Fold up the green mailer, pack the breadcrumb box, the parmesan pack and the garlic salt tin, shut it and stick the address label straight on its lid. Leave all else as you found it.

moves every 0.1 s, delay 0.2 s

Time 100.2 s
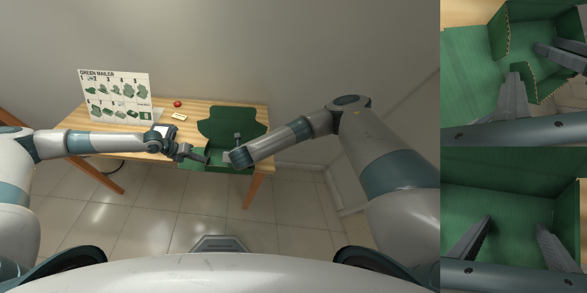C551 R518659357504584554600500492080e592570337 L481654350568572514573436477000e362574309 E500552

L504499499
L486497503
L467495507499500500500
L449494508496500500500
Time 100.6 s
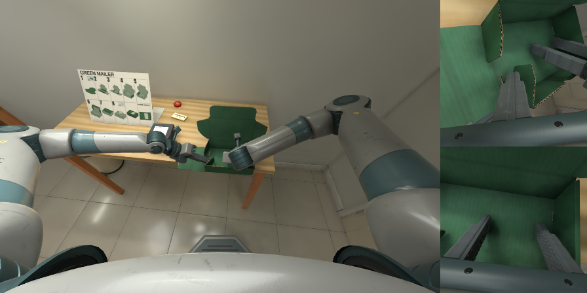C551 R518659357504584554600500492080e592570337 L483654349568572514573436477000e364575310 E500552

L440493506492500500500
L437494502490500500500
L437496497489500500500
L437498494490500501500
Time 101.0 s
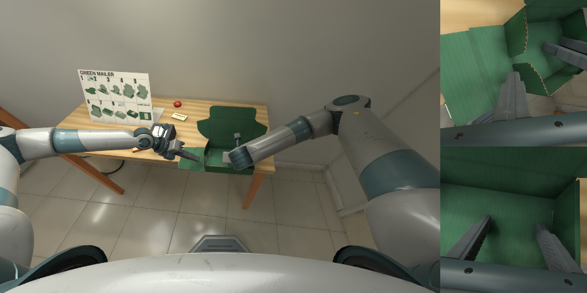C551 R518659357504584554600500492080e592570337 L468652352568573511573435480000e357570305 E500552

L439501492490500501500e479495470
L448506491491500501500
L458511491491500501500
L466516490491501501500
